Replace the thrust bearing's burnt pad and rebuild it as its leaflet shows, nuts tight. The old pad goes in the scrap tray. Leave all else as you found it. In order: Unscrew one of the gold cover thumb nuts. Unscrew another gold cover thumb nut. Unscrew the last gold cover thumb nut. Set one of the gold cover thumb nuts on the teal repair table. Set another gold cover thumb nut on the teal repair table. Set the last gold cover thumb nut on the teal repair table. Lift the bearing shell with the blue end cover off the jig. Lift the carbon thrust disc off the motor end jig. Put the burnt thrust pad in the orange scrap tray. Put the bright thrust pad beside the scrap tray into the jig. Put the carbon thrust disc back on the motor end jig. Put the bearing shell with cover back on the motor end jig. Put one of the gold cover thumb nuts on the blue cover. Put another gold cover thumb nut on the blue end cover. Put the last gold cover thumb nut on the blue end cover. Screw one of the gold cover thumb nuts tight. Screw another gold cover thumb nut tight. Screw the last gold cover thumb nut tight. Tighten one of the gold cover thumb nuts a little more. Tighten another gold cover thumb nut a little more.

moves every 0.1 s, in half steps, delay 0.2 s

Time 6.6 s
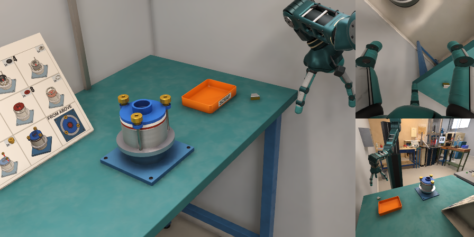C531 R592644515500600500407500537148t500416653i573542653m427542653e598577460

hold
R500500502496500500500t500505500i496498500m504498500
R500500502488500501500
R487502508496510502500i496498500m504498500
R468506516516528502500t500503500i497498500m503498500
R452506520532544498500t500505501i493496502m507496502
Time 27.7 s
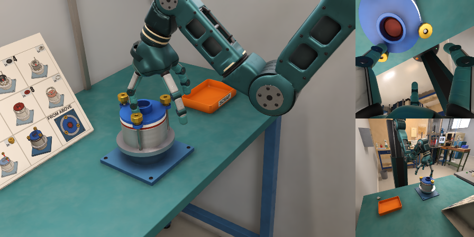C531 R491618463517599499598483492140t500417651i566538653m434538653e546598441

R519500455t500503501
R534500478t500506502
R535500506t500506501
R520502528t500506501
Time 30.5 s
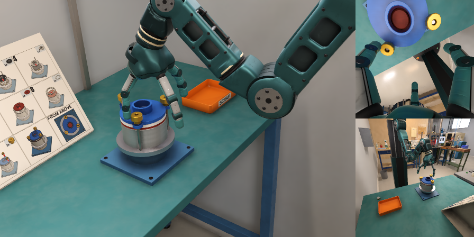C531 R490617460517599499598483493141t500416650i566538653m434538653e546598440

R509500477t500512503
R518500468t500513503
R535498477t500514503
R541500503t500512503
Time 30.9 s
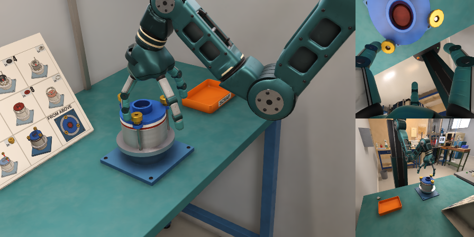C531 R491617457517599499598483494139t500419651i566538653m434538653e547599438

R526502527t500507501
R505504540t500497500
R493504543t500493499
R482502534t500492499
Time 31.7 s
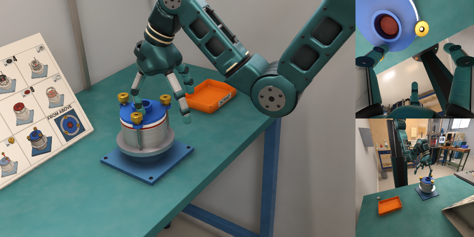C531 R492617465517599499598483493135t500426654i566538653m434538653e547598442

R502498447
R514496454t500503501
R531496472t500506502
R534498502t500506502
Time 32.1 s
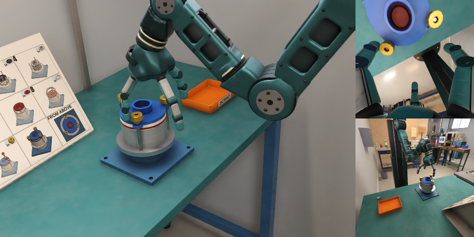C531 R491617457517599500598483493141t500416650i566538653m434538653e547599438

R522500530t500505502
R505500544t500505501
R495502553t500505501
R485502554
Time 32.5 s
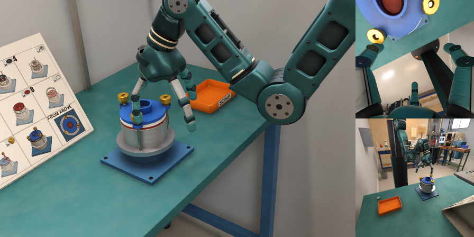C531 R496617457517599499599483498137t500422652i566538653m434538653e550600439

R467504544
R459504513t500488498
R469502478t500486498
R486500449t500487498
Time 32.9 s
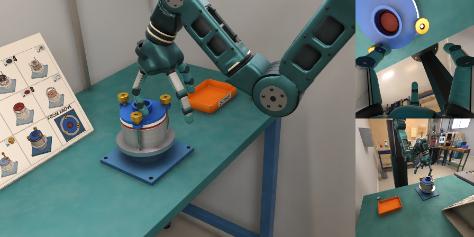C531 R492617465517599499598483494132t500429654i566538653m434538653e547598442

R501500439t500492498
R516500450
R532496478t500503501
R533496508t500505501
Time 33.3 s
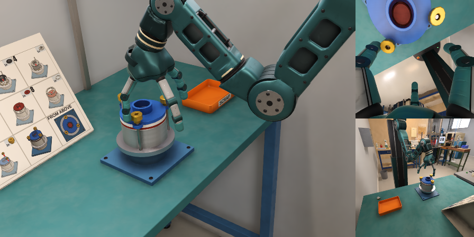C531 R491617455517599500598483493140t500417651i566538653m434538653e547599437

R518500530t500505501
R501502542t500504501
R492502551
R480502551
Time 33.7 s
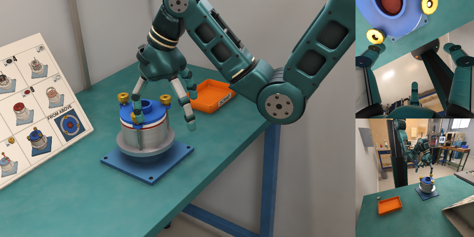C531 R496616458517599499599483496133t500428653i566538653m434538653e549600439

R462502535t500490498
R459500507t500487498
R471500475t500486497
R490498453t500491497
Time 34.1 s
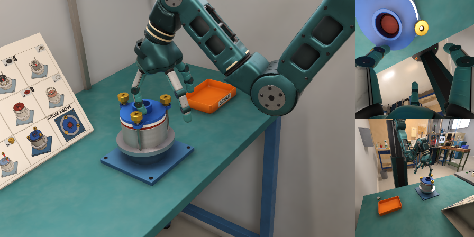C531 R492616465517599499598483494134t500426653i566538653m434538653e546597442

R504498449
R517498462t500502500
R530500484t500504501
R529500506t500505502
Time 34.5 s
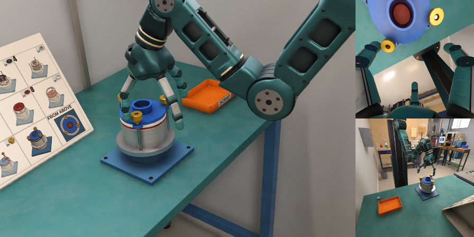C531 R492616456517599500598483494141t500417650i566538653m434538653e546599438

R517500526t500506502
R505500542t500508503
R499500555t500506502
R487500560t500504501
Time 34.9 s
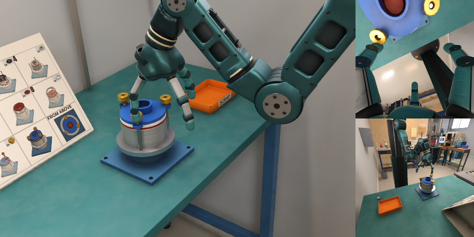C531 R495616457517599499599483499137t500423653i566538653m434538653e549600439

R473500558
R465502547
R475502529t500495499
R484502520t500489498
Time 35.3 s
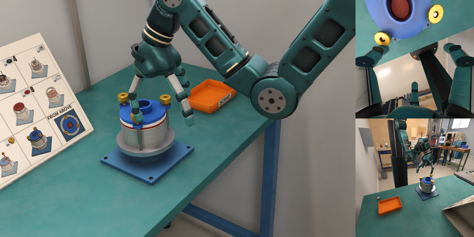C531 R493615458517598498598483504129t500434655i566538653m434538653e546597441

R488502520t500485497
Rt500483496
R489502524t500480495
Rt500480495
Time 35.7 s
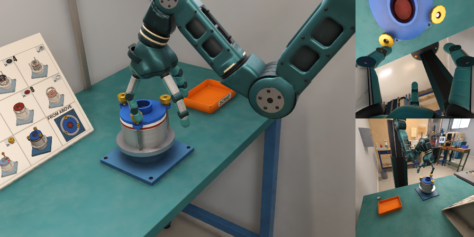C531 R492616457517598498598483501129t500434655i566538653m434538653e546598440

Rt500488496
Rt500497499
R505498493t500501501
R515500474t500508503
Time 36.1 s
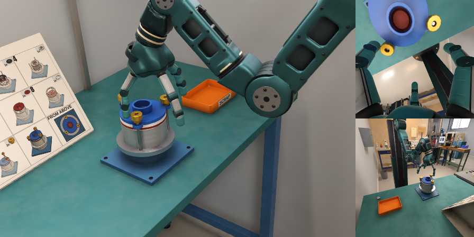C531 R490616461517599499598483494143t500413649i566538653m434538653e545597440

R520502467t500510504
R524504469t500513504
R521502477t500514504
R515500488
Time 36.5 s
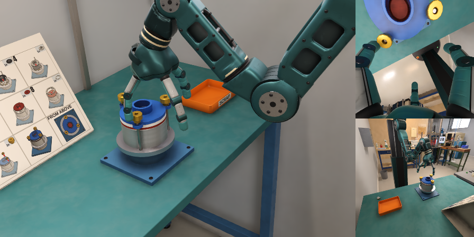C531 R494616454517599500598483494137t500422653i566538653m434538653e548599437

R505492495t500501500
R500482498t500497499
R498474498
R498470500
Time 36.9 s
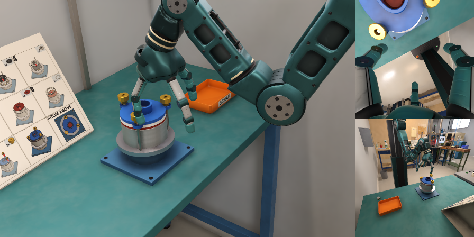C531 R496615453517599499598483494135t500425653i566538653m434538653e548600436

R498476502
R498486502
R500496500
hold
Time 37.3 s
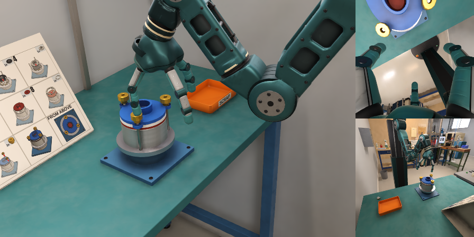C531 R495610454517599499598483494136t500424653i566538653m434538653e545598438

R500500500
hold
hold
R502500500502500514500
R499502504505500524500
